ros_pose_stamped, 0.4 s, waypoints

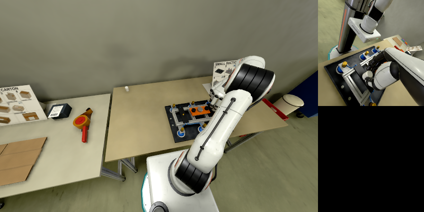R 413 -356 136, -2 -1 -100, -41 91 0, 23, tips 21 44 176, 34 88 178, 9 89 178, -14 60 80, -31 60 72. Base. Camera 16 140 726, 62 -12 -78, -19 -98 0
pose: {position: {x: 0.4132, y: -0.3561, z: 0.1363}, orientation: {x: 0.209, y: -0.978, z: 0.001, w: 0.011}}
gripper: {position: 0.0232}
thumb: {thumb_x: 0.0215, thumb_y: 0.0437, thumb_z: 0.1762}
index: {index_x: 0.0340, index_y: 0.0878, index_z: 0.1781}
middle: {middle_x: 0.0091, middle_y: 0.0886, middle_z: 0.1779}
ring: {ring_x: -0.0140, ring_y: 0.0601, ring_z: 0.0797}
little: {little_x: -0.0312, little_y: 0.0599, little_z: 0.0725}
base: {forward: 0.0000, left: 0.0000, turn_left: 0.000}

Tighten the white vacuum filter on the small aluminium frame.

pose: {position: {x: 0.4132, y: -0.3561, z: 0.1363}, orientation: {x: 0.207, y: -0.978, z: 0.000, w: 0.003}}
gripper: {position: 0.0250}
thumb: {thumb_x: 0.0214, thumb_y: 0.0426, thumb_z: 0.1762}
index: {index_x: 0.0340, index_y: 0.0887, index_z: 0.1780}
middle: {middle_x: 0.0091, middle_y: 0.0895, middle_z: 0.1779}
ring: {ring_x: -0.0141, ring_y: 0.0593, ring_z: 0.0795}
little: {little_x: -0.0303, little_y: 0.0591, little_z: 0.0732}
base: {forward: 0.0002, left: 0.0005, turn_left: 0.000}
